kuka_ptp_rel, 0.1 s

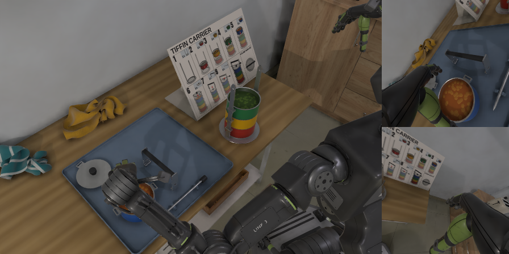R joints 144 39 -83 108 -72 102 -108, 338 -121 353, 0 0 -100, 100 0 0, 96, tips 15 -12 123, 21 106 124, 4 106 125, -13 107 122, -28 104 102. L joints -28 65 79 84 84 -104 -37, 249 648 102, 0 0 -100, -99 17 0, 96, tips 15 26 115, 21 -119 115, 4 -120 117, -13 -121 113, -28 -116 94. Torso joints 230. Base. Camera -247 676 900, 61 -26 -75, -40 -91 -1

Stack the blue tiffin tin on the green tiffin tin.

L: PTP_REL {A1 0.03, A2 -1.32, A3 -0.90, A4 0.60, A5 -0.35, A6 0.98, A7 -0.59}
